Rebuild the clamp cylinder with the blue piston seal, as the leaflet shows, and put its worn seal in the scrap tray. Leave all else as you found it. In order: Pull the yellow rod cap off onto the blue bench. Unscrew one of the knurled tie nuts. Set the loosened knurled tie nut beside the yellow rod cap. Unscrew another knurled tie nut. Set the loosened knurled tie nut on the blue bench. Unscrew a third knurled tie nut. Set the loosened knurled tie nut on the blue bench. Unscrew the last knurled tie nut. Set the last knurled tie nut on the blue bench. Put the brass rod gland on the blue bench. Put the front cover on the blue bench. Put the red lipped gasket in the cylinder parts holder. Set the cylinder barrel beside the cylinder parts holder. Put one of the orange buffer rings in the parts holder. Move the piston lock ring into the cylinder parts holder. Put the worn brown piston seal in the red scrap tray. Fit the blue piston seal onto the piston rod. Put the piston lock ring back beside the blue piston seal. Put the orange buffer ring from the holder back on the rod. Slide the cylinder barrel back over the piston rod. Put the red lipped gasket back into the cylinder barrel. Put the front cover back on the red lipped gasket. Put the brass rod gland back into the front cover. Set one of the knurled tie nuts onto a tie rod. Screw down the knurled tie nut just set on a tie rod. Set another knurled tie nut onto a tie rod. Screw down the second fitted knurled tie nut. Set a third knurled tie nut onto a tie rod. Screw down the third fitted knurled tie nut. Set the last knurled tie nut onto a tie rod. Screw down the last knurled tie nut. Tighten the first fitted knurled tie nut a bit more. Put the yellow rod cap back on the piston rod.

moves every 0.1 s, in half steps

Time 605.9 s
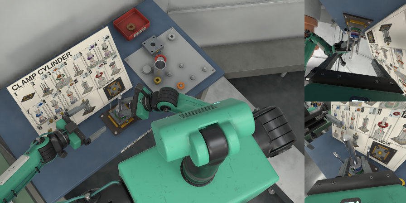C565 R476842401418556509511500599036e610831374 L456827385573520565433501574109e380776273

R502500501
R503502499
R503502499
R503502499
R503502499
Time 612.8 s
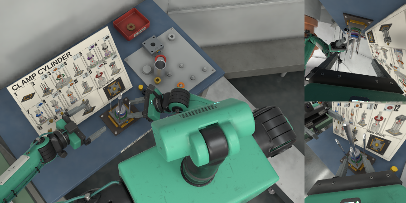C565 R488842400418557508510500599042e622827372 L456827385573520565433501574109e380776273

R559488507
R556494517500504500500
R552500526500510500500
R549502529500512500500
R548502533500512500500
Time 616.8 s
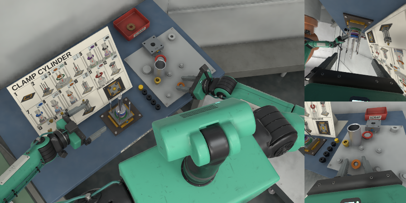C565 R538855436427557539547500588041e656805367 L456827385573521565433501574109e380776273

R500504500
R501506498
R501504498
R501504496
R501504498
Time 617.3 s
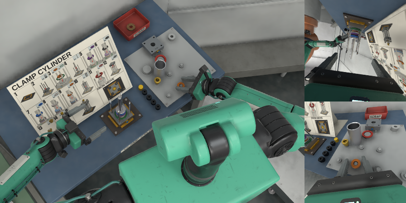C565 R538856436427557539547500588041e655806366 L456827385573521565433501574109e380776273

hold
R503500499
hold
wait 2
R501500498500500500496
hold
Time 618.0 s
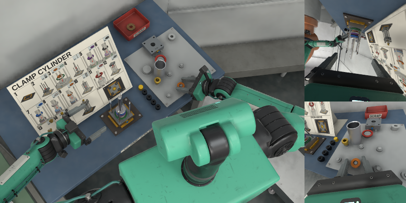C565 R538857436427557539547500588038e655806366 L456827385573521565433501574109e380776273

R501498498500500500496
hold
R501498498500500500496
hold
R500498500500500500496
hold
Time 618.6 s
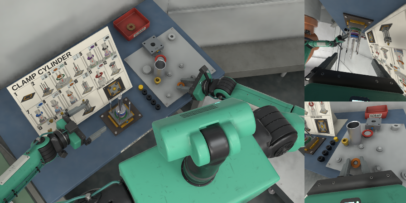C565 R538857436427557538547500588030e655806366 L456827385573521565433501574109e380776273

R501498498
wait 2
R501488498
R501474498
R501458498
R499446497
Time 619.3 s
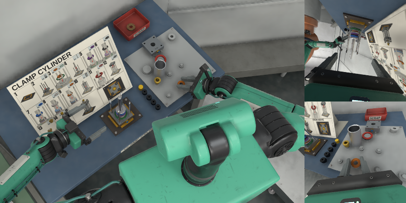C565 R538852436427557538547500588030e656805367 L456827385573521565433501574109e380776273

R496434499
R492426497
R485422493500498500500e503486522
R477424486500496500500e499490529
R467432478500490500500
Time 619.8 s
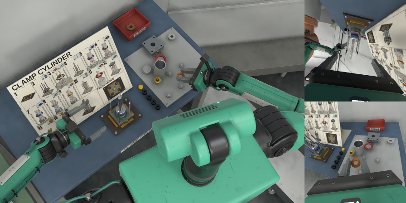C565 R535833435427557537546500589030e657802371 L456827385573521565433501574109e380776273

R458438473500486500500
R451442471500486500500
R445446469499486502500
R443448468499486502500
R443452468500486500500
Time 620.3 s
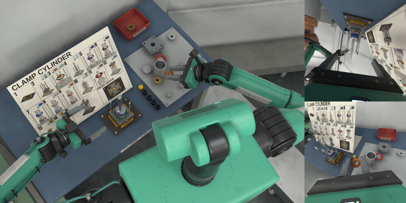C565 R521819427423557528534500594030e650805380 L456827385573521565433501574109e380776273

R439460467500486500500
R436468464500484500500
R434474465500484500500
R436476466499484502500
R436482466499484502500
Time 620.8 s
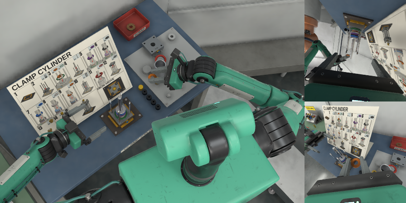C565 R504811419420557517521500598030e633813389 L456827385573521565433501574109e380776273

R436486466502484501500
R436490464502486501500
R436494459500488500500
R435498455
R437502455
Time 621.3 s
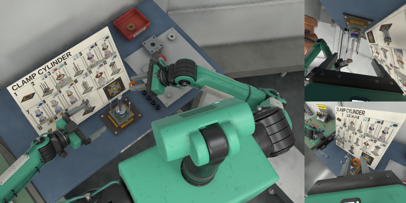C565 R487809409418557508510500599030e614820394 L456827385573521565433501574109e380776273

R446504461
R457506466
R470504475
R482502483
R494500494
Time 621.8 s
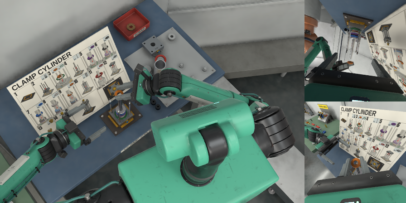C565 R476810401418557509510500599030e602825391 L456827385573520565433501574109e380776273

hold
R503498499
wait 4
R504500499
hold
hold
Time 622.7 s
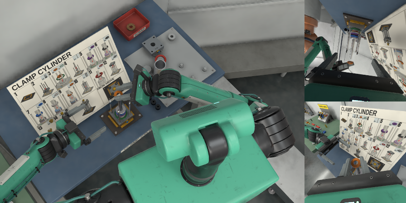C565 R476811401418557509510500599030e601825391 L456827385573520565433501574109e380776273

hold
R504500499
hold
R504502499
R504504499
R504506499
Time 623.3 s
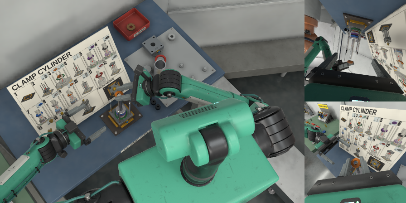C565 R476812401418557509510500599030e602825391 L456827385573520565433501574109e380776273

R504506499
R503508499
R503506499
R503504499
hold
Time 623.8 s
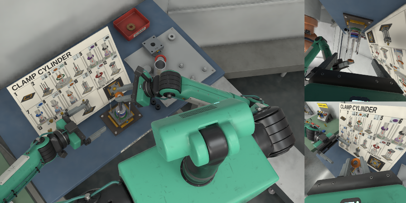C565 R476814401418557509510500599030e603825390 L456827385573520565433501574109e380776273

hold
R505498497
hold
R503498499
hold
R501500498501500503500
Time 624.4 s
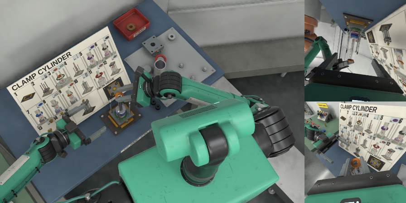C565 R476814401418557509510500599030e604825390 L456827385573520565433501574109e380776273

R501502498
hold
R503502497
hold
R501502498
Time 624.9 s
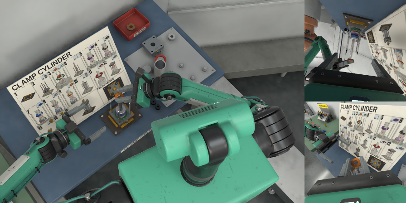C565 R476814401418556509510499599030e604826389 L456827385573520565433501574109e380776273

hold
R503502499
hold
R503502499
hold
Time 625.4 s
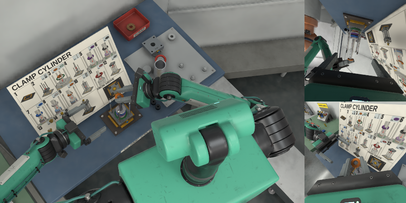C565 R476815401418556509510499599030e604826389 L456827385573520565433501574109e380776273

R503502499
hold
R502502501
R502502501
hold
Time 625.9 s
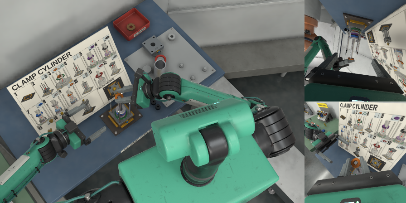C565 R476816401418556509510499599030e605826388 L456827385573520565433501574109e380776273

R503500499
R503502499
hold
R503502499
hold
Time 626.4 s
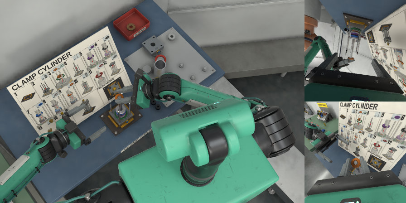C565 R476817401418556509510499599030e605826388 L456827385573520565433501574109e380776273

R503502499
hold
R503502499
hold
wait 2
R503500499
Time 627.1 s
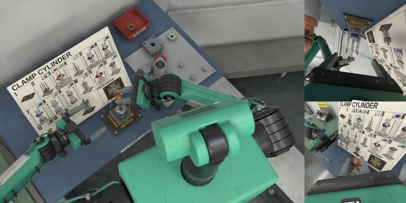C565 R476817401418556509510499599030e605826388 L456827385573520565433501574109e380776273

R503504499
R503508499
R503510499
R504510499
R504510499
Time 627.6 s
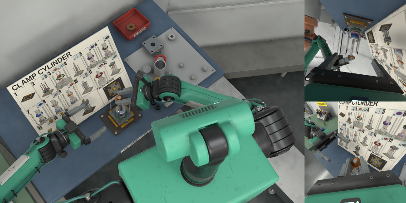C565 R476820401418556509510499599030e606826387 L456827385573520565433501574109e380776273

R503510499
R503510499
R503510499
R504510499
R504510499
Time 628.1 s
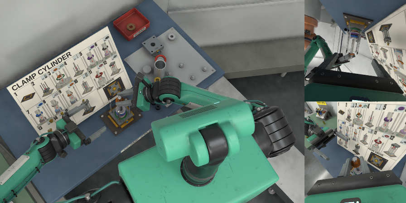C565 R476823401418556509510499599030e607827385 L456827385573520565433501574109e380776273

R502510501
R502510501
R503510499
R504510499
R503512499
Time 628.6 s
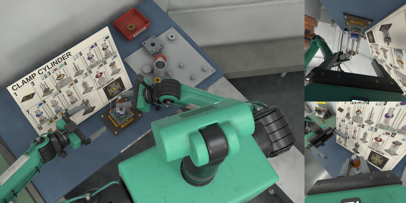C565 R477826401418556509510499599030e608827384 L456827385573520565433501574109e380776273

R503512499
R503510499
R503510499
R501510496
R501508496
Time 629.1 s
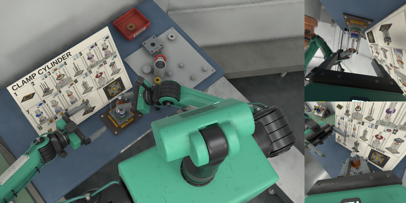C565 R477829401418556509510499599030e609828383 L456827385573521565433501574109e380776273

R503508499
R503510499
R503510499
R503510499
R503512499
